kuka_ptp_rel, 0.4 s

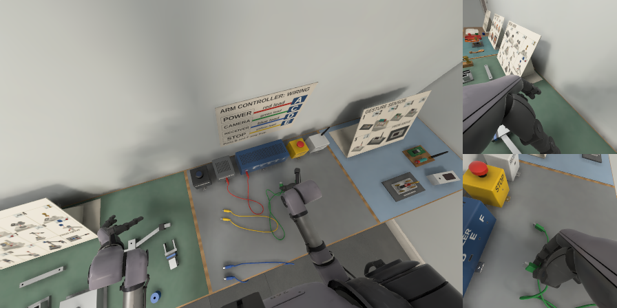R joints -25 10 123 0 -89 117, 303 -321 874, 36 45 -82, -21 -82 -54, 2, tips 13 39 124, 21 56 126, 5 56 125, -12 44 56, -28 40 51. L joints -28 19 132 -13 -70 103, 368 371 994, 54 -28 -79, -28 -95 14, 96, tips 15 12 123, 26 -105 124, 5 -106 125, -16 -106 122, -40 -102 103. Torso joints 565. Base. Head -18 65. Camera 218 -18 1656, 40 -13 -91, -31 -95 0

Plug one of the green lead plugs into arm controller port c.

R: PTP_REL {A1 7.08, A2 8.22, A3 -6.46, A4 27.38, A5 2.68, A6 -7.43}
R: GRIP(0.0)
R: SET_thumb({thumb_x 0.5, thumb_y 2.7, thumb_z -2.9})
R: SET_index({index_x 0.0, index_y -2.4, index_z -0.9})
R: SET_middle({middle_x 0.0, middle_y -2.0, middle_z -1.0})
L: PTP_REL {A1 -0.09, A2 0.61, A3 0.00, A4 0.20, A5 -0.01, A6 0.45}
